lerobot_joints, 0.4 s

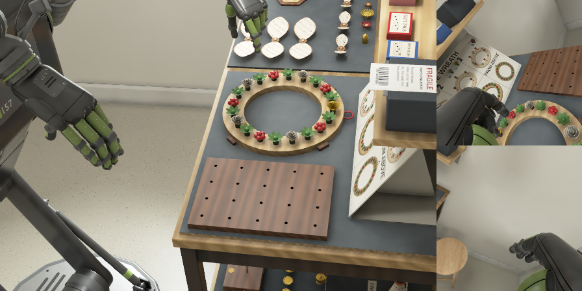R joints 106 45 -51 102 -101 115 -131, 446 -228 499, 0 0 -100, 100 0 0, 96, tips 15 -12 123, 21 106 124, 4 106 125, -13 107 122, -28 104 102. L joints 52 98 -53 108 110 -50 -23, 408 427 238, 4 -3 -100, -87 48 -5, 49, tips 15 -3 124, 15 -91 126, 6 -44 74, -10 -40 66, -21 -39 59. Torso joints 451. Base. Camera 1036 -837 1217, -37 63 -68, 90 43 -9
{"right_j1.pos": 105.6, "right_j2.pos": 45.3, "right_j3.pos": -51.2, "right_j4.pos": 102.1, "right_j5.pos": -100.9, "right_j6.pos": 115.2, "right_j7.pos": -130.6, "right_grip.pos": 100, "right_thumb_x.pos": 15.0, "right_thumb_y.pos": -12.0, "right_thumb_z.pos": 123.1, "right_index_x.pos": 21.1, "right_index_y.pos": 105.6, "right_index_z.pos": 124.2, "right_middle_x.pos": 4.0, "right_middle_y.pos": 106.2, "right_middle_z.pos": 125.3, "right_ring_x.pos": -12.5, "right_ring_y.pos": 106.7, "right_ring_z.pos": 121.6, "right_little_x.pos": -28.1, "right_little_y.pos": 104.4, "right_little_z.pos": 102.2, "left_j1.pos": 51.7, "left_j2.pos": 98.5, "left_j3.pos": -52.6, "left_j4.pos": 108.5, "left_j5.pos": 109.5, "left_j6.pos": -50.1, "left_j7.pos": -22.9, "left_grip.pos": 51, "left_thumb_x.pos": 15.2, "left_thumb_y.pos": -3.1, "left_thumb_z.pos": 124.0, "left_index_x.pos": 14.9, "left_index_y.pos": -90.8, "left_index_z.pos": 125.5, "left_middle_x.pos": 6.0, "left_middle_y.pos": -43.6, "left_middle_z.pos": 74.2, "left_ring_x.pos": -9.7, "left_ring_y.pos": -40.1, "left_ring_z.pos": 66.1, "left_little_x.pos": -21.3, "left_little_y.pos": -38.8, "left_little_z.pos": 59.4, "t1.pos": 451.3, "forward.pos": 0.0, "left.pos": 0.0, "turn_left.pos": 0.0}

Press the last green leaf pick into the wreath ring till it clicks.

{"done": true}
